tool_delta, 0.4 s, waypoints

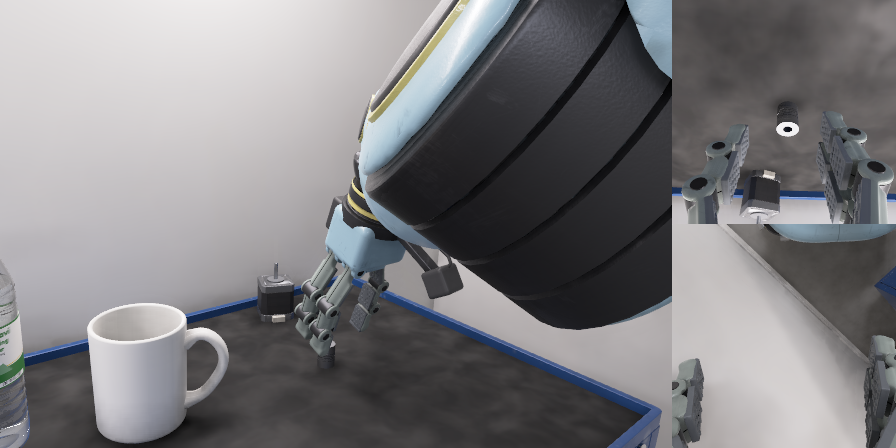R 688 426 342, 0 100 0, -100 0 8, 104. L 13 257 544, -22 94 25, -76 0 -65, 52. Camera 1264, 1 25 97, 100 -5 0

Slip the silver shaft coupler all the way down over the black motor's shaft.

R500500500 L500503526500500500500
